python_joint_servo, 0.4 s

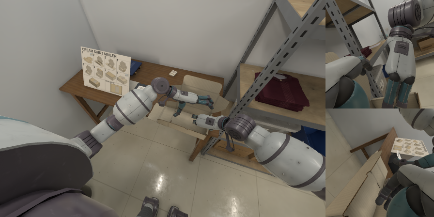R joints 42 51 -65 121 41 -41 -32, 535 -72 106, 54 -1 -84, 3 100 1, 37, tips 21 29 153, 29 87 155, 5 87 155. L joints 26 28 -28 107 77 -65 -36, 547 -4 158, -4 -41 -91, -33 87 -37, 119, tips 21 44 131, 30 -159 131, 6 -160 131. Torso joints 565. Base. Camera 101 23 756, 56 20 -80, 33 -94 0
right.servo_j([0.731, 0.894, -1.126, 2.111, 0.718, -0.718, -0.554])
right.gripper.move(0.037)
right.move_thumb(0.021, 0.029, 0.153)
right.move_index(0.029, 0.087, 0.155)
right.move_middle(0.005, 0.087, 0.155)
left.servo_j([0.461, 0.484, -0.491, 1.874, 1.339, -1.136, -0.624])
left.gripper.move(0.119)
left.move_thumb(0.021, 0.044, 0.131)
left.move_index(0.030, -0.159, 0.131)
left.move_middle(0.006, -0.160, 0.131)
torso.move(0.565)
base.move(0.000, 0.000, 0.000)

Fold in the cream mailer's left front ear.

right.servo_j([0.725, 0.761, -1.129, 1.919, 0.734, -0.695, -0.521])
right.gripper.move(0.063)
right.move_thumb(0.021, 0.015, 0.154)
right.move_index(0.029, 0.101, 0.155)
right.move_middle(0.005, 0.101, 0.155)
left.servo_j([0.302, 0.535, -0.340, 1.935, 1.392, -1.033, -0.452])
left.move_thumb(0.022, 0.044, 0.130)
left.move_index(0.030, -0.159, 0.130)
left.move_middle(0.006, -0.160, 0.132)
